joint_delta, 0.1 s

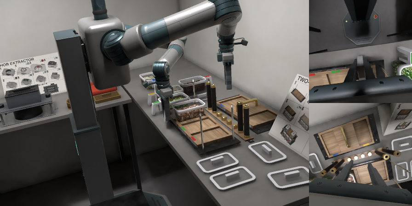R joints 113 32 -127 109 -78 62 -89, 577 -184 211, 0 0 -100, -40 -92 0, 58. L joints 74 1 -110 127 64 -85 -49, 289 -57 61, 1 0 -100, -1 100 0, 22. Torso joints 783. Base. Camera -186 -1570 820, 25 89 -39, 94 -32 -12

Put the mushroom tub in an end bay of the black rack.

L500499501499502500499536 B500500500
